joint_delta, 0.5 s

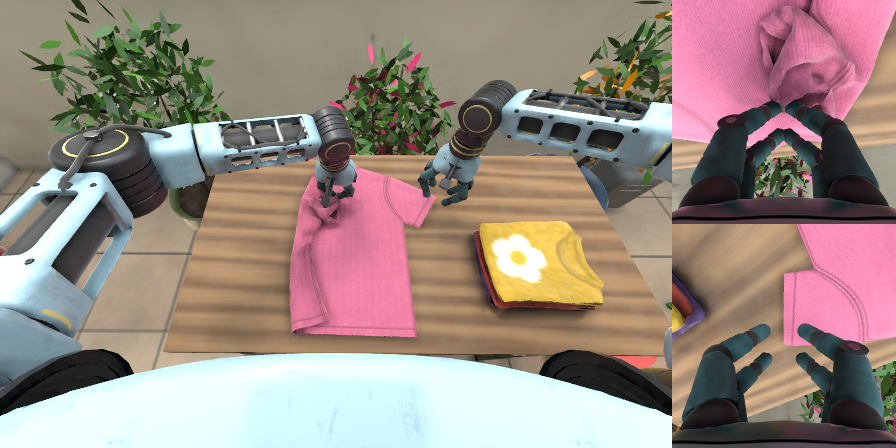R joints 96 51 -111 98 91 -72 -12, 490 -242 71, 0 0 -100, 53 85 1, 27, tips 18 -22 131, 19 22 131, -19 22 131, -19 -22 131. L joints 77 14 -95 82 67 -73 -33, 524 -5 40, 24 -6 -97, 25 97 0, 0, tips 19 7 132, 19 -8 132, -19 -5 131, -19 5 131. Torso joints 665. Base. Head 0 60. Camera 121 -1 568, 49 0 -87, 0 -100 0

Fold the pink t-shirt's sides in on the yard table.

R500500500500500500500499t500500500i500500500m500500500r500499500 L539548533560528447526500t500476485i500535476m500531477r500469477 B500500500 E500500
